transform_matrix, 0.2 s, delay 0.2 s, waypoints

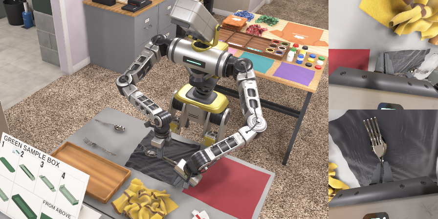R 439 25 857, 0 0 -100, -100 -6 0, 7. L 536 169 841, -1 -42 -91, -1 -91 42, 2. Base. Camera 1433 566 1952, -71 -38 -59, -50 86 5
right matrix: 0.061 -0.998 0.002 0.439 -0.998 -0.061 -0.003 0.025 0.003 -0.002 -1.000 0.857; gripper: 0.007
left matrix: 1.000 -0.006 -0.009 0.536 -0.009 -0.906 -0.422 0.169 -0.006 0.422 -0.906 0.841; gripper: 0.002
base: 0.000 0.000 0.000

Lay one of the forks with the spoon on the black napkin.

right matrix: 0.075 -0.997 0.004 0.439 -0.997 -0.075 0.001 0.027 0.000 -0.005 -1.000 0.852; gripper: 0.000
left matrix: 1.000 -0.006 -0.009 0.536 -0.009 -0.906 -0.423 0.168 -0.006 0.423 -0.906 0.842; gripper: 0.000
base: 0.000 0.000 -0.001
